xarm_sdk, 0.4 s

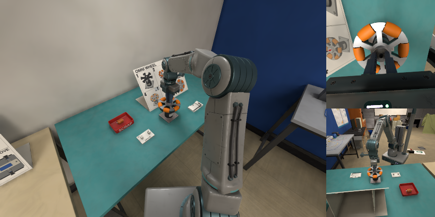R 597 90 144, 1 -1 -100, -76 -65 -1, 18. Base. Head -2 43. Camera 6 147 621, 73 -2 -68, -3 -100 0
arm.set_servo_cartesian([596.7, 90.2, 144.4, -179.6, -0.7, -49.7])
arm.set_gripper_position(137)
base.move(0.0, 0.0, 0.0)
head.move(-1.9, 43.0)

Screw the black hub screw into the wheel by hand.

arm.set_servo_cartesian([596.2, 90.0, 144.7, -179.7, -0.7, -41.9])
arm.set_gripper_position(0)
head.move(-2.0, 43.0)
